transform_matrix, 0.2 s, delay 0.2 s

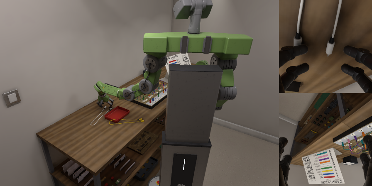R 500 -122 223, 57 10 -82, -17 98 0, 126, tips 19 -74 146, 18 74 147, -18 74 146, -18 -74 147. L 406 617 20, 39 -4 -92, 12 99 0, 57, tips 18 37 138, 18 -36 138, -18 -37 138, -18 37 138. Base. Camera -1040 197 921, 88 8 -47, 8 -100 0
right matrix: -0.807 -0.173 0.565 0.500 -0.144 0.985 0.095 -0.122 -0.573 -0.005 -0.819 0.223; gripper: 0.126; thumb: 0.019 -0.074 0.146; index: 0.018 0.074 0.147; middle: -0.018 0.074 0.146; ring: -0.018 -0.074 0.147
left matrix: -0.915 0.117 0.387 0.406 0.110 0.993 -0.041 0.617 -0.389 0.005 -0.921 0.020; gripper: 0.057; thumb: 0.018 0.037 0.138; index: 0.018 -0.036 0.138; middle: -0.018 -0.037 0.138; ring: -0.018 0.037 0.138
base: 0.000 0.000 0.000

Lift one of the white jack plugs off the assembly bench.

right matrix: -0.807 -0.173 0.565 0.499 -0.144 0.985 0.095 -0.122 -0.573 -0.005 -0.819 0.223; middle: -0.018 0.074 0.147; ring: -0.018 -0.074 0.146
left matrix: -0.915 0.117 0.387 0.410 0.109 0.993 -0.041 0.618 -0.389 0.005 -0.921 0.018; gripper: 0.054; thumb: 0.018 0.033 0.134; index: 0.018 -0.032 0.133; middle: -0.018 -0.033 0.133; ring: -0.018 0.033 0.133
